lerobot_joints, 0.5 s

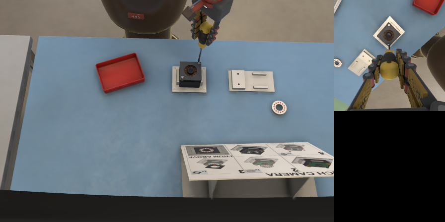R joints -35 -5 35 108 0 42 -108, 392 249 242, 0 0 -100, -61 -79 0, 30. Torso joints 327. Base. Camera 934 202 1029, -35 -3 -94, -13 99 1
{"j1.pos": -34.6, "j2.pos": -5.0, "j3.pos": 35.5, "j4.pos": 107.8, "j5.pos": -0.1, "j6.pos": 41.8, "j7.pos": -107.6, "grip.pos": 23, "t1.pos": 326.9, "forward.pos": 0.0, "left.pos": 0.0, "turn_left.pos": 0.0}

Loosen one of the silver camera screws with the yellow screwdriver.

{"j1.pos": -34.8, "j2.pos": -5.1, "j3.pos": 35.4, "j4.pos": 108.1, "j5.pos": 0.0, "j6.pos": 41.4, "j7.pos": -37.4, "grip.pos": 0, "t1.pos": 327.0, "forward.pos": 0.2, "left.pos": -0.1, "turn_left.pos": 0.0}
